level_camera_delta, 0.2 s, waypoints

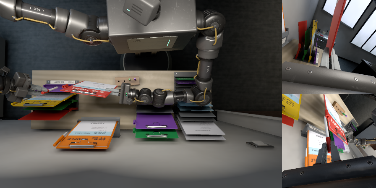R -435 783 38, 54 83 -13, 54 -23 81, 11. L -194 996 53, -99 -1 14, 14 -26 96, 3. Base. Camera 2106, -1 100 4, 100 1 0

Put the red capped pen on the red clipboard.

R518506501501500500489 L501499500500500501497 B500500500
